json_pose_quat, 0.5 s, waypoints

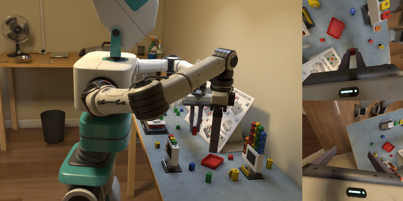R 430 -280 1117, 0 0 -100, 19 98 0, 128. L 418 133 969, 0 -1 -100, -100 -5 0, 20. Base. Camera 242 -1217 1553, -2 95 -32, 100 4 5
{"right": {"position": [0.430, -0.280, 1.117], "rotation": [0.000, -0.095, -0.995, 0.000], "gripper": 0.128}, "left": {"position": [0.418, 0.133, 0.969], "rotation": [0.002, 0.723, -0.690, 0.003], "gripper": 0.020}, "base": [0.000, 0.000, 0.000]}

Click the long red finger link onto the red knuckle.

{"right": {"position": [0.430, -0.281, 1.117]}, "left": {"position": [0.340, 0.054, 1.027], "rotation": [0.003, 0.768, -0.640, 0.002], "gripper": 0.000}}
